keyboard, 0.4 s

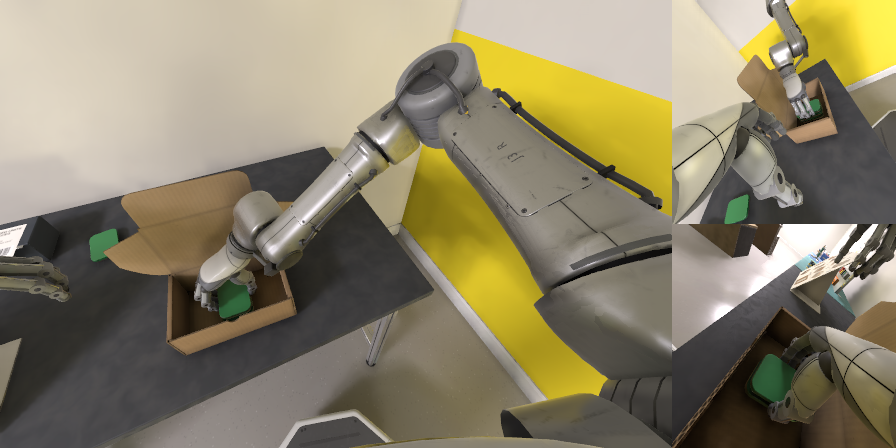R -230 554 275, 0 100 0, -93 0 -37, 61, tips 12 11 134, 25 87 135, 7 88 135, -11 89 131. L -479 393 167, 7 100 6, -73 9 -68, 87, tips 10 0 134, 25 -103 135, 6 -103 136, -11 -104 132. Base. Camera 1454, 0 74 67, 100 0 0

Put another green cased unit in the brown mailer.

R> r5 w1 z3 thumb 0 -17 1 index 1 11 1 middle 0 7 1 ring 0 3 0 L> a52 f19 w91 k1 e3 j1
